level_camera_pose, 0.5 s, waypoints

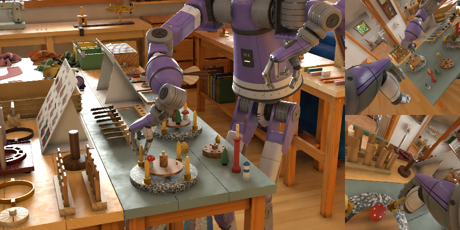R -112 624 1472, -1 100 2, -94 -2 34, 7, tips 15 35 125, 23 58 125, 5 55 125, -10 43 55. L 311 373 1360, 0 100 0, 100 0 5, 44, tips 15 -17 124, 23 -76 125, 6 -76 126, -10 -40 66. Base. Camera 701, -1 32 95, 100 2 0
R472656618499600502406498534007t500500500i500500500m500500500r500500500 L578593590500600500600500505044t500500500i500500500m500500500r500500500 B500500500

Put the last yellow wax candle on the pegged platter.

R472656618499600502406498534027t500490500i500510500m500513500r500499505 L578593590498600499600502505044t500499500i501500500r500500499
